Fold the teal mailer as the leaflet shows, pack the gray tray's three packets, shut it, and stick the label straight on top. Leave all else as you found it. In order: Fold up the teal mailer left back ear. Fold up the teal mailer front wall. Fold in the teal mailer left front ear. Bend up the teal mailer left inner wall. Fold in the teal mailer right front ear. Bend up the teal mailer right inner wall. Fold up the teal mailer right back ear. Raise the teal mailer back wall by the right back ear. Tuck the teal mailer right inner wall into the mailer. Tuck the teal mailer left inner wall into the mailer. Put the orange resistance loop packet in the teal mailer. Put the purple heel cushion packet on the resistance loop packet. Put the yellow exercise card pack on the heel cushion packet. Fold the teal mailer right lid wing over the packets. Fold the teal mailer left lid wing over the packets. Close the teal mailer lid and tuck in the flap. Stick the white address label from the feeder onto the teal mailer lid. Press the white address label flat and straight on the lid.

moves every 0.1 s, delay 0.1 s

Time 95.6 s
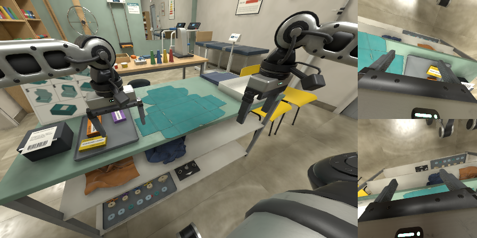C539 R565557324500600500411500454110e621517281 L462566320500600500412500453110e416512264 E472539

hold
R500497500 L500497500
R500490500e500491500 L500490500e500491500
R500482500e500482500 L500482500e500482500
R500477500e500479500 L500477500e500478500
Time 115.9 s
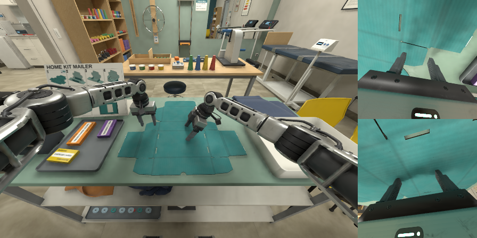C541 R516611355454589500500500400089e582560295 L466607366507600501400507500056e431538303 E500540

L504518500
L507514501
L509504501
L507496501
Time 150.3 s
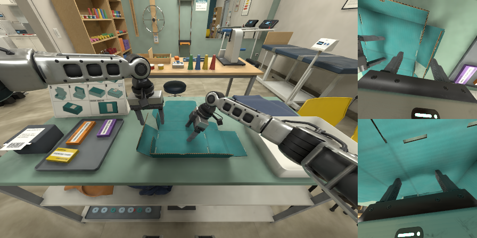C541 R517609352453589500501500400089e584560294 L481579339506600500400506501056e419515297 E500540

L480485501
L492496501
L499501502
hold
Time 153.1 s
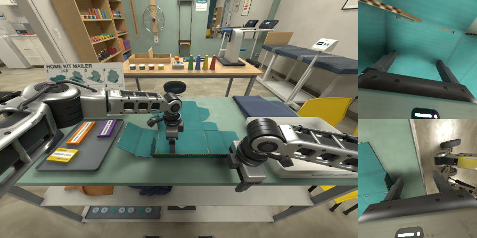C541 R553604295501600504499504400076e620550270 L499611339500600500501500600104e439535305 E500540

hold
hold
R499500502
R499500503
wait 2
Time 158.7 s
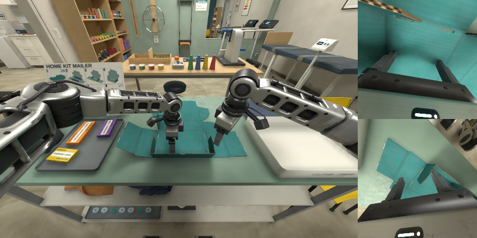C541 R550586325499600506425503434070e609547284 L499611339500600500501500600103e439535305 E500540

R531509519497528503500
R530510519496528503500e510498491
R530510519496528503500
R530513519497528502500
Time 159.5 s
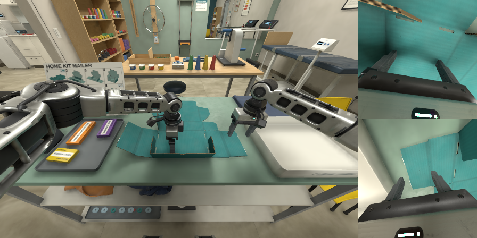C541 R572603338493600499400493501070e614552277 L499611339500600500501500600103e439535305 E500540

R500511502
hold
hold
hold
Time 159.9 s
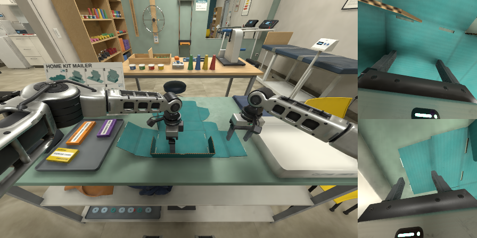C541 R572605338493600500400493501070e613553277 L499611339500600500501500600103e439535305 E500540

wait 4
R500506501
R499512501
R499515501
R498513501
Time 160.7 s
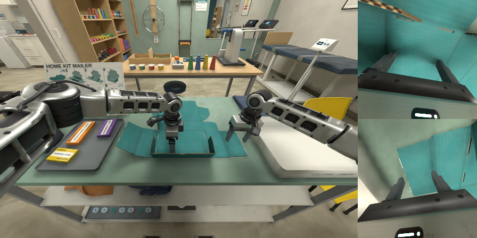C541 R572609338493600500400493501070e613554277 L499611339500600500501500600103e439535305 E500540

R495508501
R492503502
R493496501
R497491501
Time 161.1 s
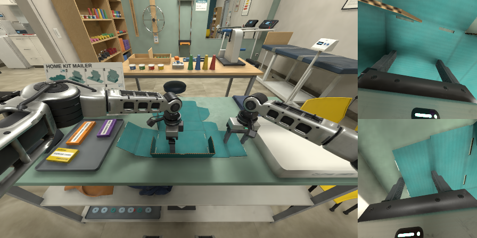C541 R570610338494600500400494501071e612555278 L499611339500600500501500600103e439535305 E500540

R497492501500500501500
hold
hold
hold
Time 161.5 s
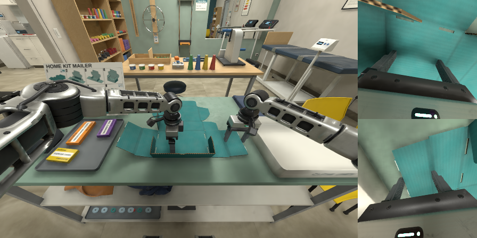C541 R570608338494600500400494501071e612554278 L499611339500600500501500600103e439535305 E500540

R499504501
R501507501
R503508501
R503508501
R498505501
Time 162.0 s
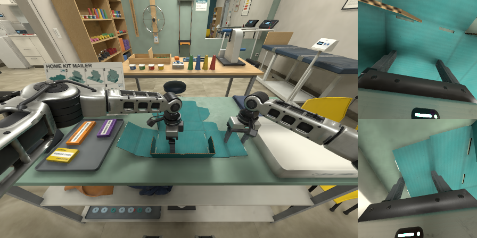C541 R570610338493600500400493501070e612555277 L499611339500600500501500600103e439535305 E500540

R494501501
R494492501
R493481501
R488472501
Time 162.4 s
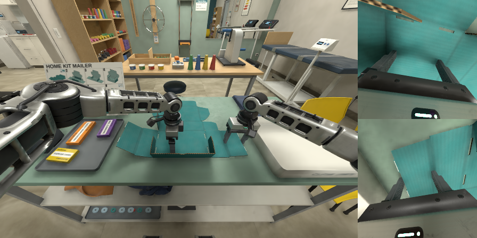C541 R569608338494600500400494501071e612554278 L499611339500600500501500600103e439535305 E500540

R482469501e496488509
R475469501e492489512
R470470501e488490515
R467472501
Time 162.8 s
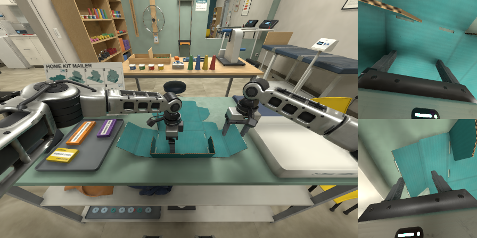C541 R562594338494600500400494501071e609549283 L499611339500600500501500600103e439535305 E500540

R465474501
R463476501
R462480502
R461487502
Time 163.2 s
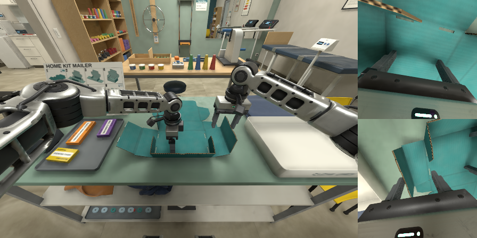C541 R547583338494600500400494501070e600546291 L499611339500600500501500600103e439535305 E500540

R466490502500500501486
R494485501e498484504
R522479501e517479494
R523485502e516486493
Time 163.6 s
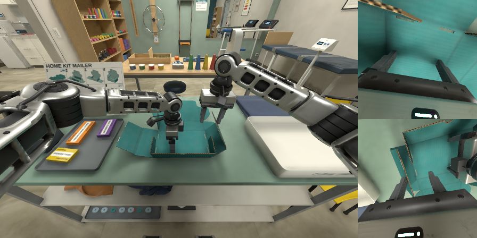C541 R540576338494600500400494501057e598540293 L499611338500600500501500600103e439535305 E500540

hold
hold
hold
hold
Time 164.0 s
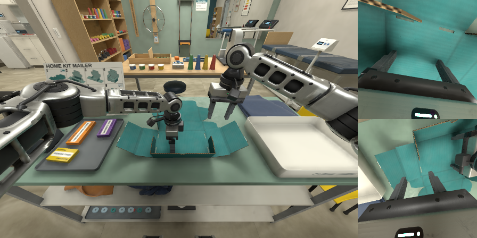C541 R544573338493600500400493501056e599539293 L499611339500600500501500600103e439535305 E500540

hold
R506515518
R512529534
R514535540
R514534540
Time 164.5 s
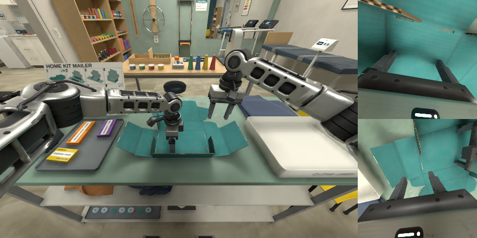C541 R547581347493600499400493501056e595542295 L499611338500600500501500600103e439535305 E500540

R514535540
R512538537
R508543526
R504546515
